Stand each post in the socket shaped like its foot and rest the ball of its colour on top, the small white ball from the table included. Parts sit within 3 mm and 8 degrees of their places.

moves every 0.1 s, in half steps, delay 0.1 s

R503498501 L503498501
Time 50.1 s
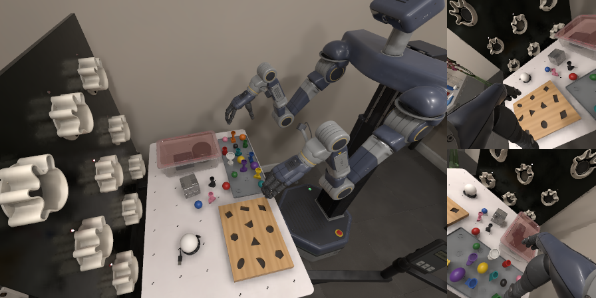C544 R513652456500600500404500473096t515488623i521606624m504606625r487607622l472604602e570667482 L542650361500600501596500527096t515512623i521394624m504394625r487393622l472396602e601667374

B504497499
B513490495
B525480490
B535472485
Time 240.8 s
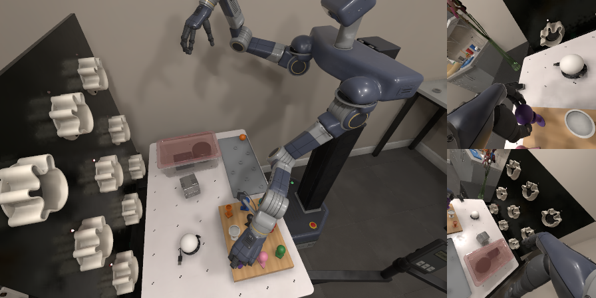C544 R472576476501600500426500433096t515488623i521606624m504606625r487607622l472604602e516587531 L509689317500600501570500571039t515481624i524427625m506427625r490458559l479459554e553664402

L501498504t501491499i500505500r500499498l500499499
hold
hold
hold
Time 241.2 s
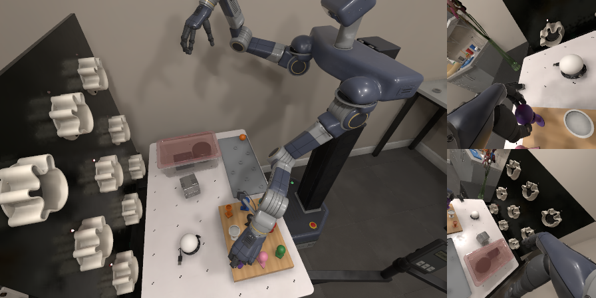C544 R472576476501600500426500433096t515488623i521606624m504606625r487607622l472604602e516587531 L509689318500600501570500571039t515481624i524427626m506427625r490457557l478458552e553664403

Lt501494499i499503499m500503499
L503504501t500495499r500500501
L503508503m500502500r500501502l501501501
L503510503t500493500l501501502
L503508501t501490499i499504499m500504499l500501501
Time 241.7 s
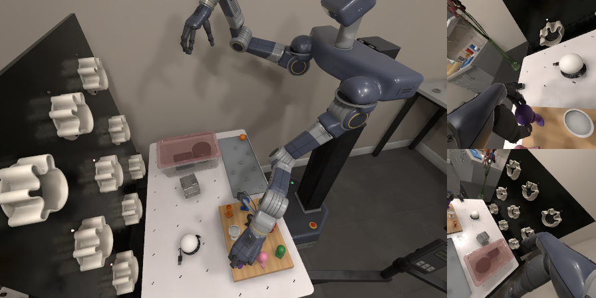C544 R472576476501600500426500433096t515488623i521606624m504606625r487607622l472604602e516587531 L509690318500600501570500571039t515482624i524428625m506427625r490458558l478459553e554664403

L503504501r500499498l500500499
Lt501492499l500499498
Lt501493499i500504500
Lm500503499
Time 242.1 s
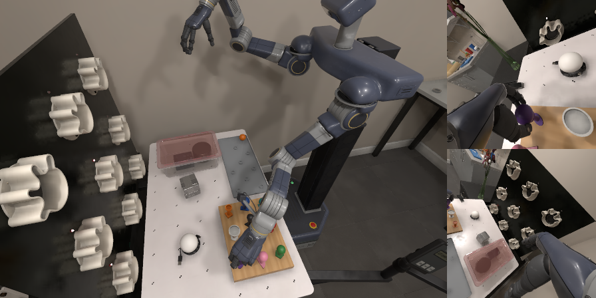C544 R472576476501600500426500433096t515488623i521606624m504606625r487607622l472604602e516587531 L509692318500600501570500571039t515481625i524427625m507427625r490458558l478459552e554665403

Lt500494499r500500501l500500501
L503500501t500497500i500502500m500501500
Lt499500500i499500500m500500501r500500499l500501500
Lt500501500i500498500m500498500r500500499l500500499
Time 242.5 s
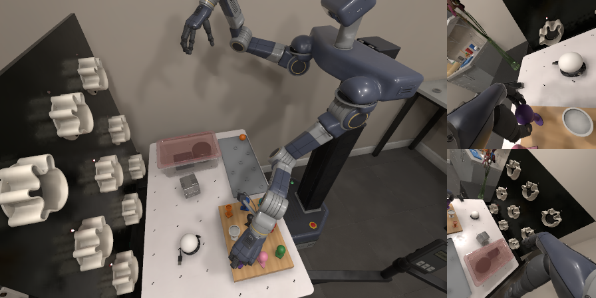C544 R472576476501600500426500433096t515488623i521606624m504606625r487607622l472604602e516587531 L509692318500600501570500571040t515482625i524427626m507427625r490457558l478459553e554665403

Lt500503500i500497500m500497500
L500492500t500504500i500496500m500496500
L501482502t500506500i500493500m500493500r500500502l500500501
L503464510r500501504
L503444522l501502505
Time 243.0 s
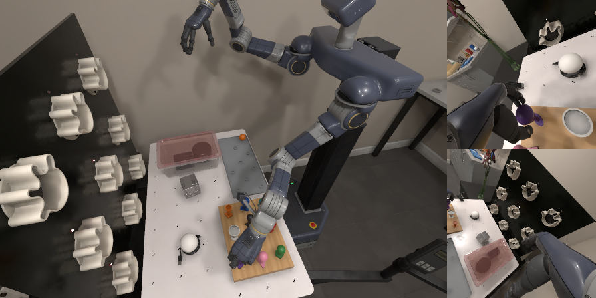C544 R472576476501600500426500433096t515488623i521606624m504606625r487607622l472604602e516587531 L509690318500600501570500571050t515486625i524422626m507422626r490458558l478459552e554665403

L505444551l501501503
L507458584500502500500r500500502e508510552
L507472603r500500502l500500502e520518565
L507478609r500500502
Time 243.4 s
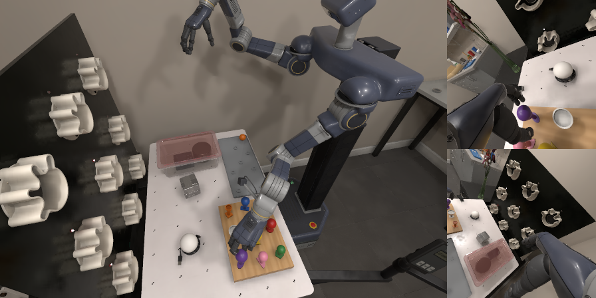C544 R472576476501600500426501433096t515488623i521606624m504606625r487607622l472604602e516587531 L510680328499600500570500571056t515489625i524418626m507418626r490459562l478460556e554665409

L508484608r500500502
L508488608502502499500r500500502l500500502
L507492611
L508492613r500501501l501500501
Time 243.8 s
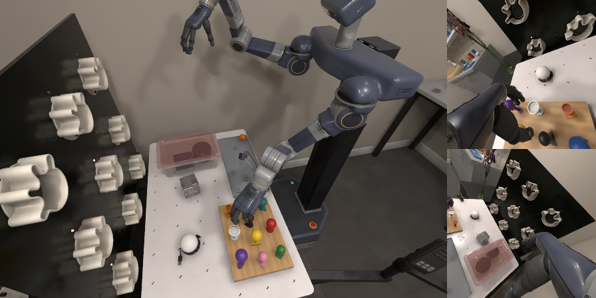C544 R472576476501600500426501433096t515488623i521606624m504606625r487607622l472604602e516587531 L511676352499600500571501571056t515489625i524418626m507418626r490459564l478460558e563671422

L508494613501502497500r500501501e553518542
L507496611l501501501e551514537
L507498609502502499500e553514528
L507500609e551512522
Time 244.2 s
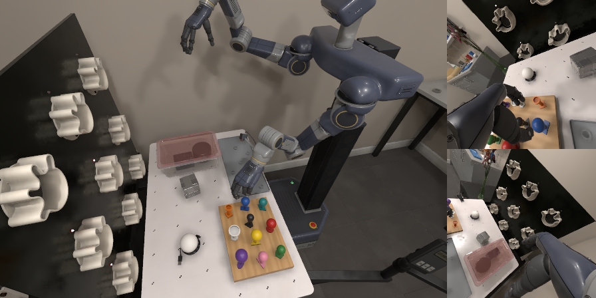C544 R472576476501600500426501433096t515488623i521606624m504606625r487607622l472604602e515587531 L512674376500600500571500570056t515489625i524418626m507418626r490460566l479461559e576675431

L507502611502502499500e545510517
L507502611e540508515
L507502609499502498500e532504515
L507502609499504498500e524500518
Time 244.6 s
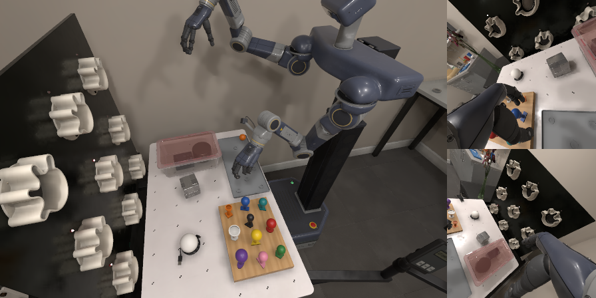C544 R472576476501600500426501433096t515488623i521606624m504606625r487607622l472604602e515587531 L514675400499600500572500569056t515489625i524418626m507418626r490460566l479461560e587678434

L507504609e519498519
L506506607502502499500e515494522
L508508606e514492525
L508508606502502499500
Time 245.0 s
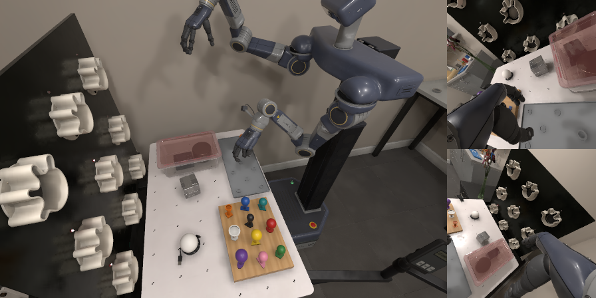C544 R472576476501600500426500433096t515488623i521606624m504606625r487607622l472604602e515587530 L515676424500600500573500568056t515489625i524418626m507418626r490460566l479461560e592678438

L507510605
L507512605500502500500
L506516607
L506518607502502499500
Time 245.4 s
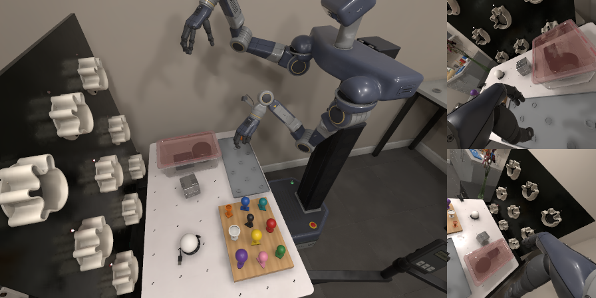C544 R472576476501600500426500433096t515488623i521606624m504606625r487607622l472604602e515587530 L516678448500600500574500567056t515489625i524418626m507418626r490460566l479461560e594675444

L505522605502502499500
L505526605e506476538
L507534603503502501500e506476538
L510540600e502476533
